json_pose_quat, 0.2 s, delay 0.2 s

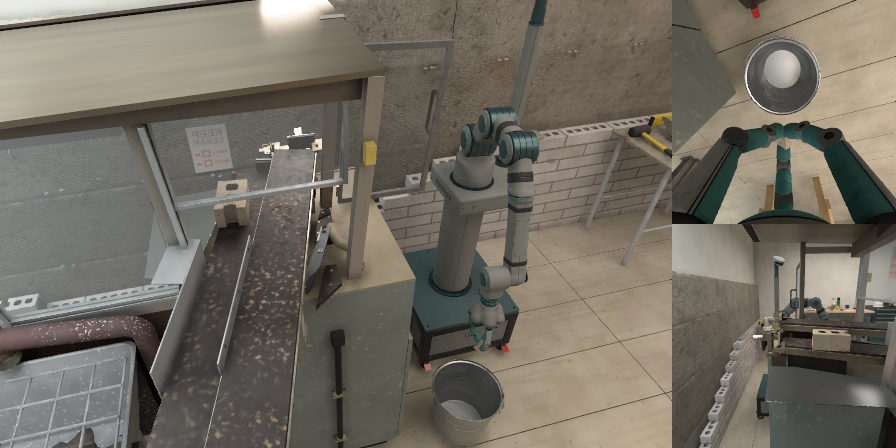R 523 -153 553, 12 -4 -99, 73 68 6, 13, tips 0 -10 178, 8 5 177, -26 14 184. Camera 1451 -902 1965, -76 18 -62, 24 97 -2
{"arm": {"position": [0.523, -0.153, 0.553], "rotation": [0.060, 0.399, 0.915, 0.007], "gripper": 0.013, "thumb": [0.000, -0.010, 0.178], "index": [0.008, 0.005, 0.177], "middle": [-0.026, 0.014, 0.184]}}

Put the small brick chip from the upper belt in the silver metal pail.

{"arm": {"position": [0.526, -0.155, 0.454], "rotation": [0.049, 0.399, 0.916, 0.008], "gripper": 0.000, "thumb": [0.002, -0.001, 0.172], "index": [-0.003, 0.001, 0.170], "middle": [-0.003, -0.001, 0.171]}}
